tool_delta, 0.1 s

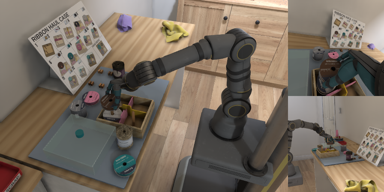R -123 624 659, -36 91 -19, -46 0 89, 50, tips 13 -3 105, 13 81 106, 5 38 53. Base. Camera 749, 0 67 74, 100 0 0

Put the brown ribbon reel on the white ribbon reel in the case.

R498500505499500499485t500517502i500485502m500500500 B500500500
